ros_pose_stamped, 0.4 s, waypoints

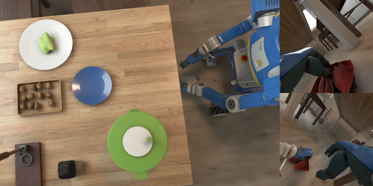R 442 -89 235, 24 9 -97, 91 33 26, 62, tips 15 8 124, 21 85 125, 4 86 125. L 550 -11 49, 57 -17 -80, -76 24 -60, 2, tips 15 -38 126, 21 -54 126, 4 -55 126. Base. Camera 808 470 2160, -2 -21 -98, -99 11 0
right_pose: {position: {x: 0.4421, y: -0.0887, z: 0.2347}, orientation: {x: 0.569, y: 0.812, z: 0.106, w: 0.075}}
right_gripper: {position: 0.0619}
right_thumb: {thumb_x: 0.0152, thumb_y: 0.0085, thumb_z: 0.1243}
right_index: {index_x: 0.0212, index_y: 0.0850, index_z: 0.1254}
right_middle: {middle_x: 0.0041, middle_y: 0.0858, middle_z: 0.1248}
left_pose: {position: {x: 0.5498, y: -0.0106, z: 0.0488}, orientation: {x: -0.563, y: 0.764, z: -0.252, w: 0.189}}
left_gripper: {position: 0.0018}
left_thumb: {thumb_x: 0.0152, thumb_y: -0.0376, thumb_z: 0.1255}
left_index: {index_x: 0.0212, index_y: -0.0541, index_z: 0.1264}
left_middle: {middle_x: 0.0041, middle_y: -0.0546, middle_z: 0.1261}
base: {forward: 0.0000, left: 0.0000, turn_left: 0.000}

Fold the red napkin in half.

right_pose: {position: {x: 0.4420, y: -0.0885, z: 0.2347}, orientation: {x: 0.569, y: 0.812, z: 0.106, w: 0.075}}
right_thumb: {thumb_x: 0.0152, thumb_y: 0.0082, thumb_z: 0.1243}
right_index: {index_x: 0.0211, index_y: 0.0845, index_z: 0.1253}
right_middle: {middle_x: 0.0042, middle_y: 0.0859, middle_z: 0.1248}
left_pose: {position: {x: 0.5462, y: -0.0087, z: 0.0640}, orientation: {x: -0.563, y: 0.764, z: -0.253, w: 0.189}}
left_gripper: {position: 0.0000}
left_thumb: {thumb_x: 0.0163, thumb_y: -0.0512, thumb_z: 0.1212}
left_index: {index_x: 0.0208, index_y: -0.0442, index_z: 0.1234}
left_middle: {middle_x: 0.0039, middle_y: -0.0481, middle_z: 0.1236}
base: {forward: -0.0009, left: 0.0000, turn_left: 0.000}
